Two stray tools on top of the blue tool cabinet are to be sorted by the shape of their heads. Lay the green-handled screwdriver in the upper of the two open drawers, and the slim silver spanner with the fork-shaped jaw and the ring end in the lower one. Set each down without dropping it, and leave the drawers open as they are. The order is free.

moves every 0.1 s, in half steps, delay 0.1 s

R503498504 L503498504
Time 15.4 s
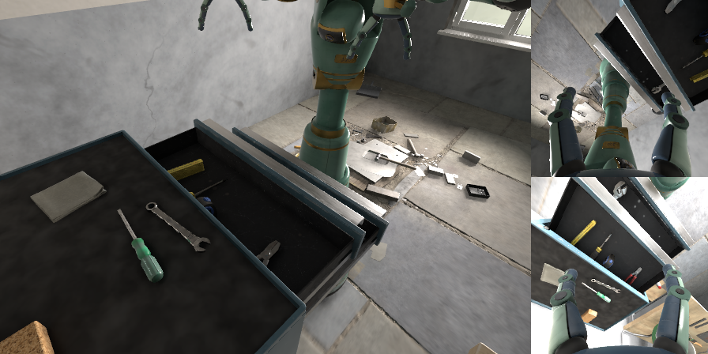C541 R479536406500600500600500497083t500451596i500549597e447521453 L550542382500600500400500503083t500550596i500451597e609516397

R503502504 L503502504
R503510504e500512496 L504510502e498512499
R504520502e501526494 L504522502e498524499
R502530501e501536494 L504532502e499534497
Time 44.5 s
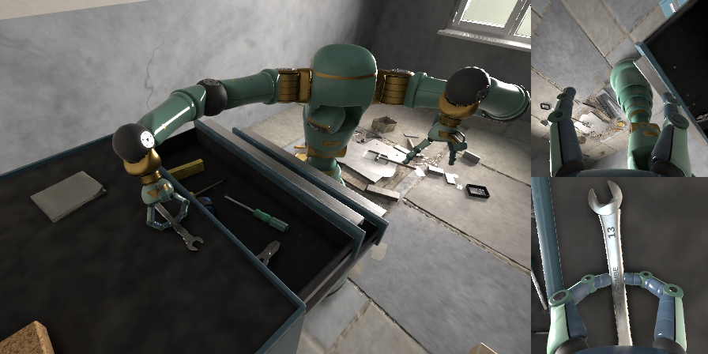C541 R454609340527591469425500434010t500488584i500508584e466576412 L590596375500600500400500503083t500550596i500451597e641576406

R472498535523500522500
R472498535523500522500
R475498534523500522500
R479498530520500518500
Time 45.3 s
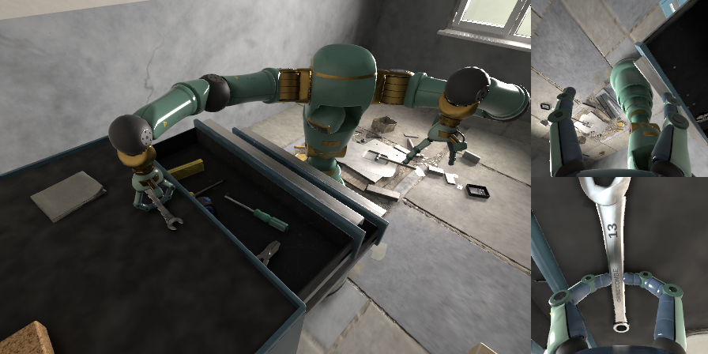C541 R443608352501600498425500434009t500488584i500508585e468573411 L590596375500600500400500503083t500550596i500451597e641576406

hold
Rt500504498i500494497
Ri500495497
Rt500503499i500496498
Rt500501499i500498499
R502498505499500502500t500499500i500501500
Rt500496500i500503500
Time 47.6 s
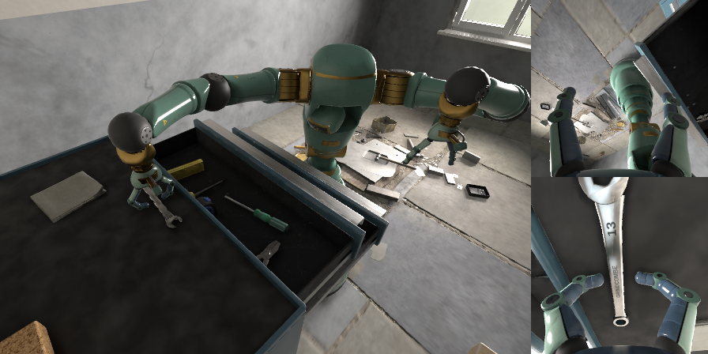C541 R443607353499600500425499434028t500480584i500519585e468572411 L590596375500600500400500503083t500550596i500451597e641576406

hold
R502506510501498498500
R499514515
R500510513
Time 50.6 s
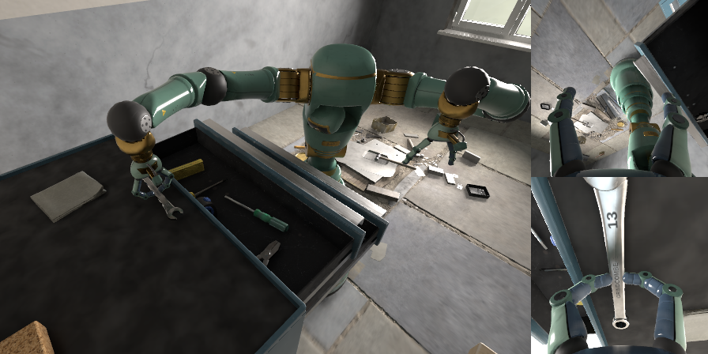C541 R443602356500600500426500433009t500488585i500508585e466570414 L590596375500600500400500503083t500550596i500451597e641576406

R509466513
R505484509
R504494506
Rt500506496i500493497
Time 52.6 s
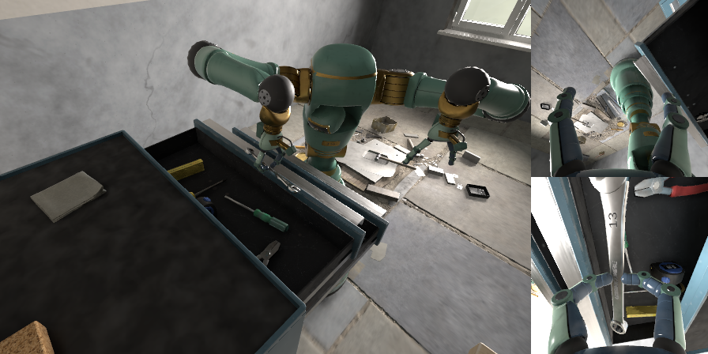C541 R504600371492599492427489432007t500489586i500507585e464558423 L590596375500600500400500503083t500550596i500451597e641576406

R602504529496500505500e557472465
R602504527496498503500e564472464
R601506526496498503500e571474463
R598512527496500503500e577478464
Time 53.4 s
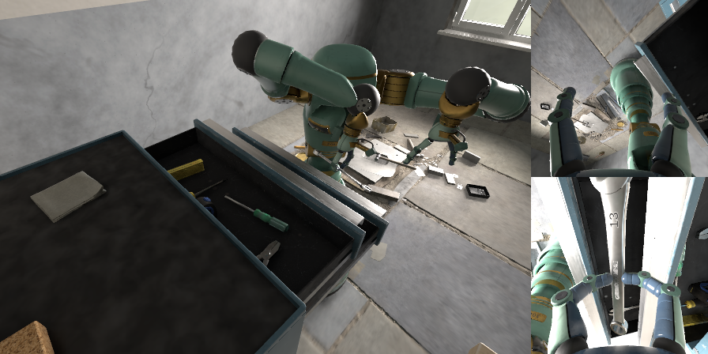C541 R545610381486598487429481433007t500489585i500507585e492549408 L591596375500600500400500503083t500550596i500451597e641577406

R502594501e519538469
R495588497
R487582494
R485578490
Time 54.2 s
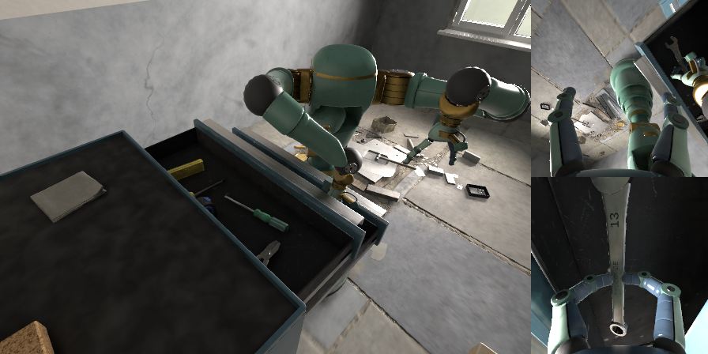C541 R542648378486598487428481433007t500489585i500507585e498567396 L591596375500600500400500503083t500550596i500451597e641577406

R496536498e494542490
R497524501
hold
R499502502
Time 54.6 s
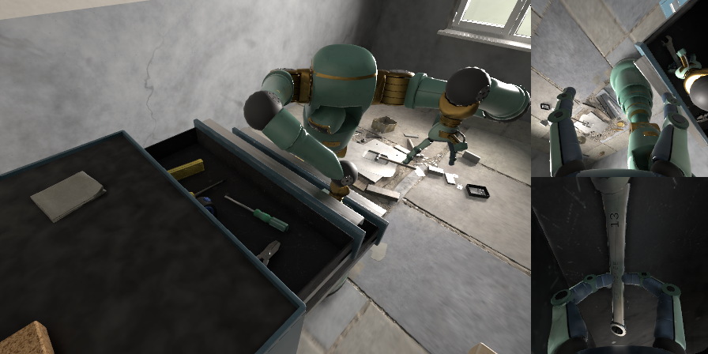C541 R542655378486598487428481433007t500489585i500507585e498575394 L591596375500600500400500503083t500550596i500451597e641577406

R499498502
hold
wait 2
R497498501
R496498500
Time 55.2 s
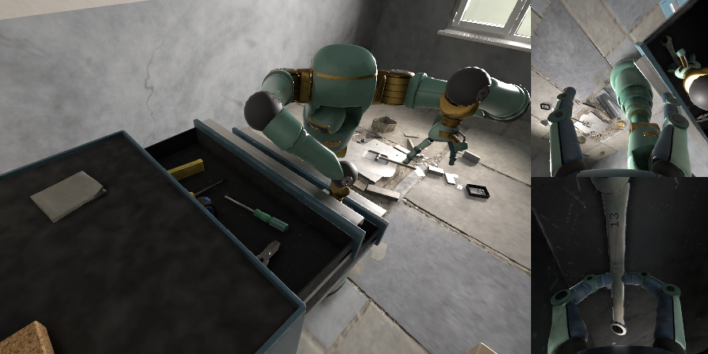C541 R542655378486598487429481433007t500489585i500507585e498575394 L591596375500600500400500503083t500550596i500451597e641577406

hold
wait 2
R499500502
R499506502
R498510504500498500500e499514497
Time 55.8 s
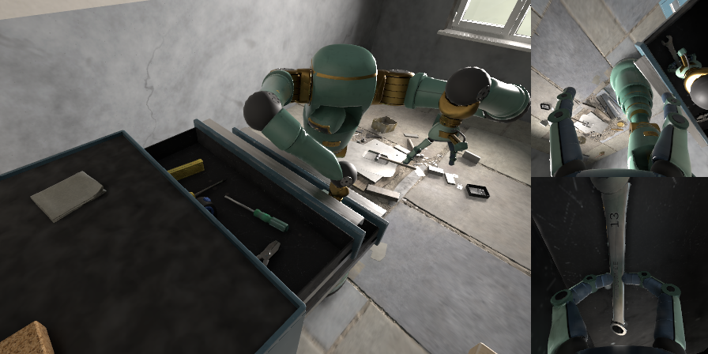C541 R541656377486598487429481433007t500489585i500507585e498576394 L591596375500600500400500503083t500550596i500451597e641577406

R498510504e497518496
R499510502e499520497
R499508502e496518498
R499496502e503500499
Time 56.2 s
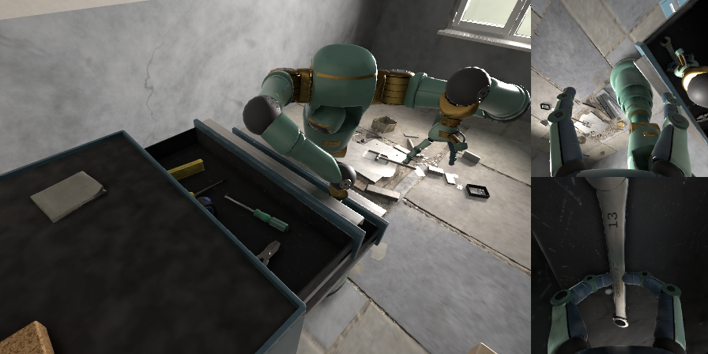C541 R541658377486598487429481432008t500489584i500509587e497579394 L591596375500600500400500503083t500550596i500451597e641577406

Ri500489493
hold
hold
Rt500507496i500488492
hold
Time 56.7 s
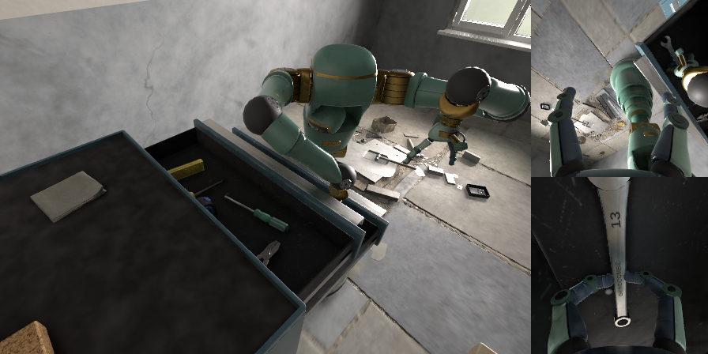C541 R541658378486598487429481432008t500490583i500509587e497578394 L591596375500600500400500503083t500550596i500451597e641576406

hold
R499504502
R499508502
R498510504t500506497i500487491
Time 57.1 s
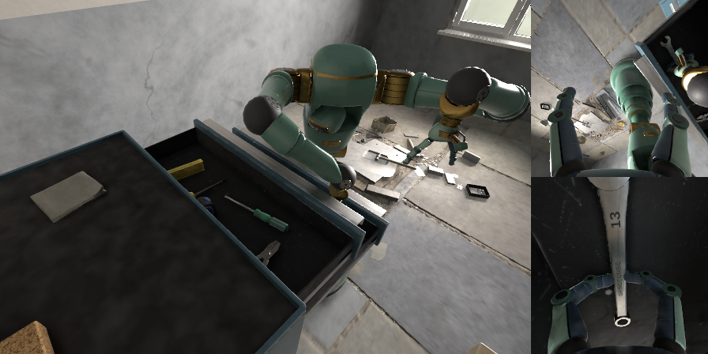C541 R541658377486598487429481432008t500490584i500509587e497578394 L591596375500600500400500503083t500550596i500451597e641576406

R498510504
R499498502
Rt500503500i500490494
hold
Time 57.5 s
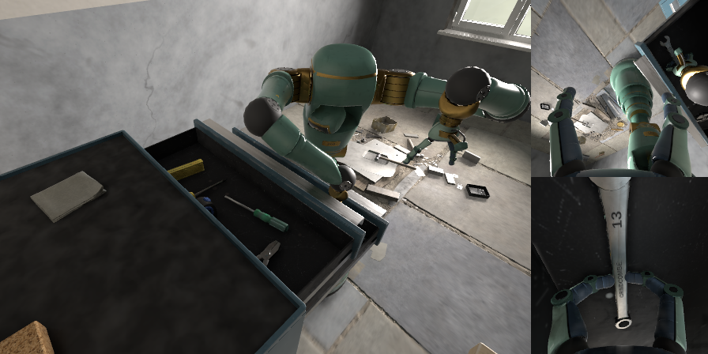C541 R542659377486598487429481432009t500490583i500509587e498579394 L591596375500600500400500503083t500550596i500451597e641576406

hold
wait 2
Rt500502500i500493496
Rt500501500i500498499
Rt500498500i500502500
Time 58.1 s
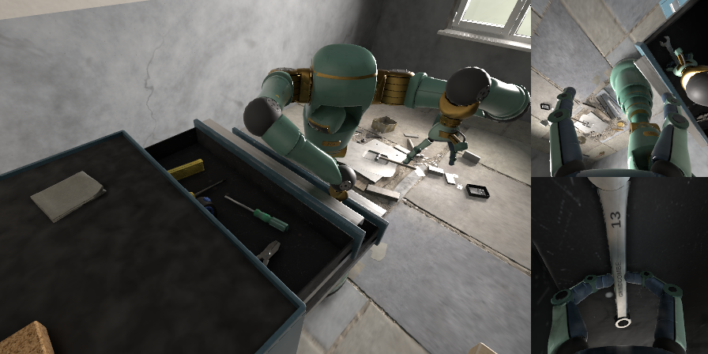C541 R542659377486598487429481432009t500490583i500509587e498579394 L591596375500600500400500503083t500550596i500451597e641576406

Rt500496500i500504500
Rt500493501i500509500
Rt500494501i500509499
R498498504i500506498
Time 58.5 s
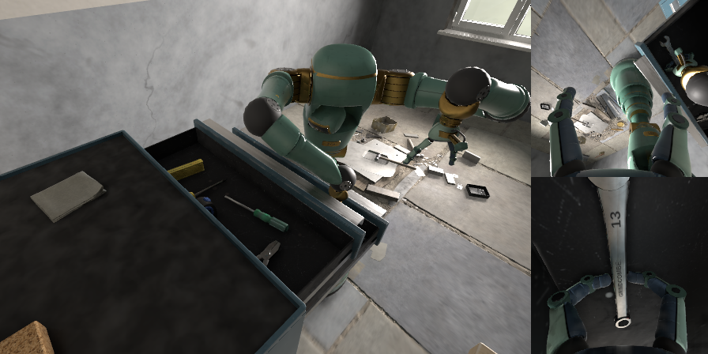C541 R542659377486598487429481432016t500486584i500513587e498579394 L591596375500600500400500503083t500550596i500451597e641576406

Rt500498500
hold
hold
R499496502
R499486502i500499500
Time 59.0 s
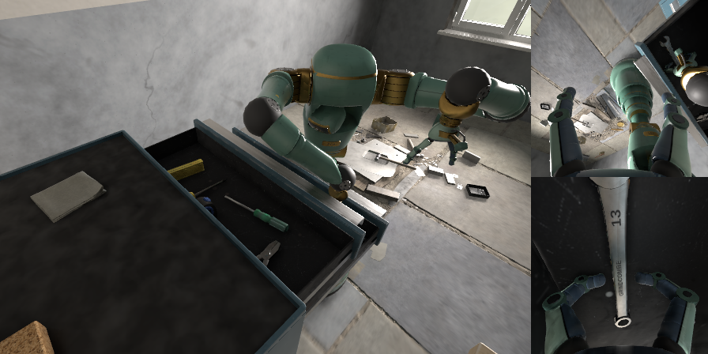C541 R541659378486598487429481432026t500482584i500519585e497579394 L591596375500600500400500503083t500550596i500451597e641576406

R499472502499502502500
R500454504
R503436508
R506422510
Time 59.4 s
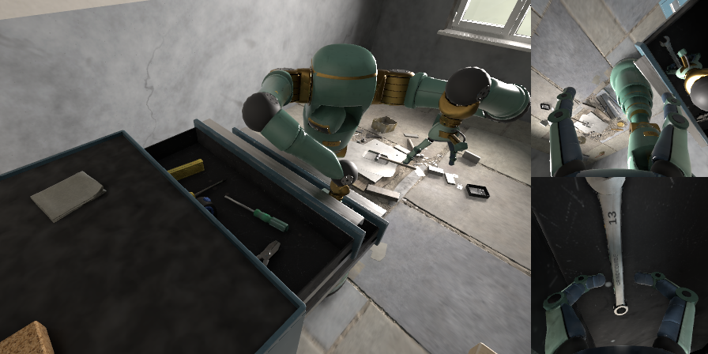C541 R542653378485598487429480433026t500482584i500518585e497575395 L591596375500600500400500503083t500550596i500451597e641576406

R510416511
R513416515
R513416515e499450520
R509412513
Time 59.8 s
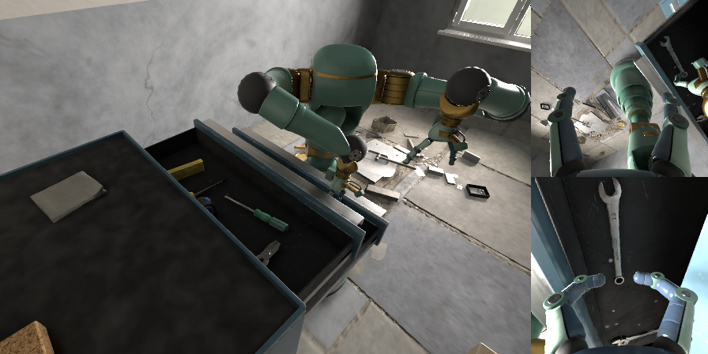C541 R544636380486598486429480433025t500482584i500518585e495565398 L591596375500600500400500503083t500550596i500451597e641576406

R506406510
R502402505
R499402502
R497414501
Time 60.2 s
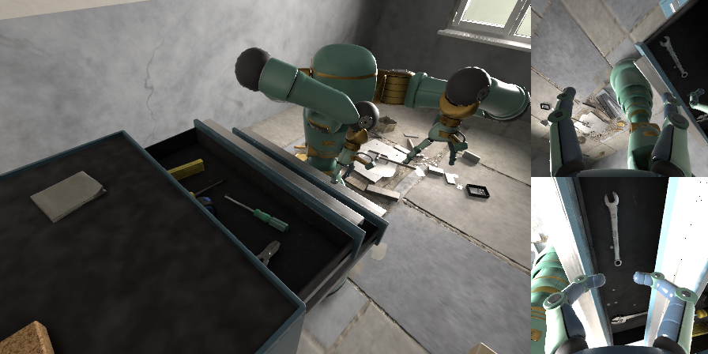C541 R545615382486598487429480433025t500482584i500518585e493555404 L591596375500600500400500503083t500550596i500451597e641576406

R497432501
R497452501
R497470501
R497486501
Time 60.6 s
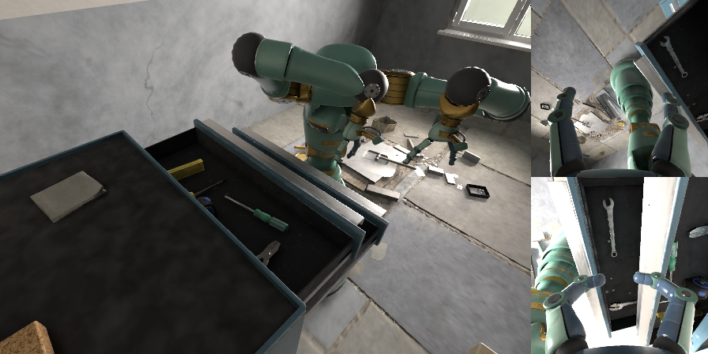C541 R545600382486598487429480433025t500482584i500518585e492550408 L591596375500600500400500503083t500550596i500451597e641576406

hold
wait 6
R499498502
Re504496502
hold
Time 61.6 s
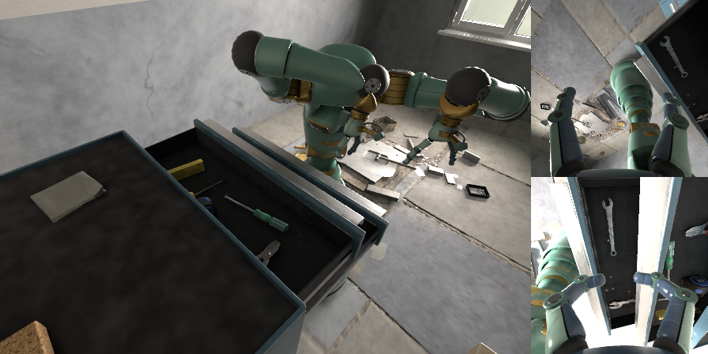C541 R545599381485598487429480433025t500482584i500518585e492549408 L591596375500600500400500503083t500550596i500451597e641576406

hold
hold
hold
hold
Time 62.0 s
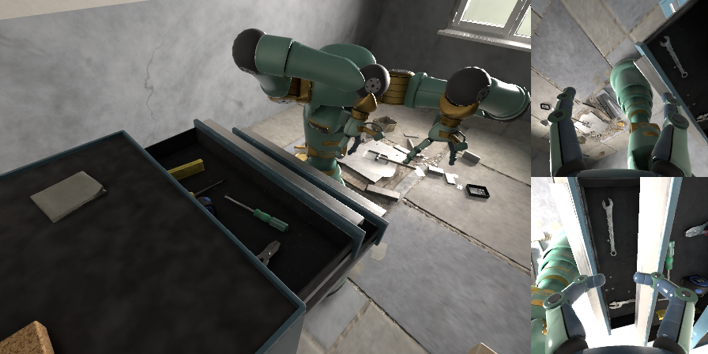C541 R545599381485598487429480433025t500482584i500518585e492548408 L591596375500600500400500503083t500550596i500451597e641576406

hold
hold
hold
hold
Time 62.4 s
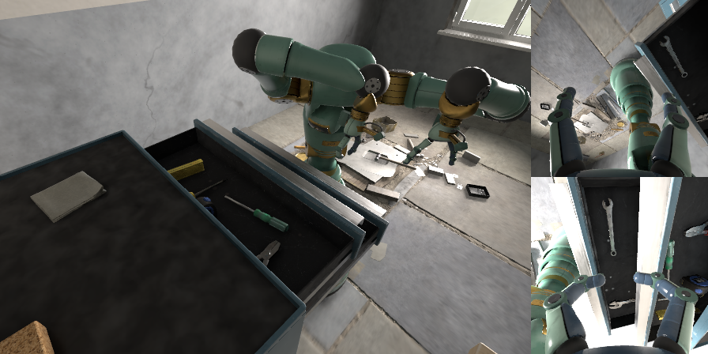C541 R545599381485598487429480433025t500482584i500518585e492548408 L591596375500600500400500503083t500550596i500451597e641576406

done
